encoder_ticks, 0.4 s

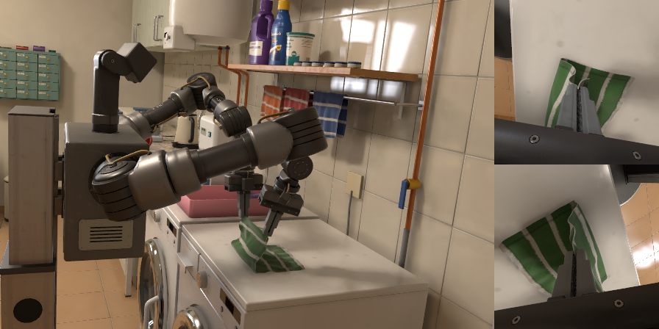R joints 114 17 -106 98 -67 35 98, 484 -76 959, -21 20 -96, -95 19 25, 3. L joints 122 17 -113 113 -60 21 99, 473 89 959, 4 -11 -99, 100 2 4, 3. Torso joints 637. Base. Camera -50 -1242 1375, 36 92 -18, 93 -35 8
3342,2241,839,3160,1285,2447,3158,3,3441,2236,765,3338,1370,2282,3178,3,637,0,0,2048

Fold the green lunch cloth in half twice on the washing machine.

3314,2221,802,3073,1290,2464,3176,0,3400,2212,737,3247,1373,2314,3111,6,638,0,0,2048
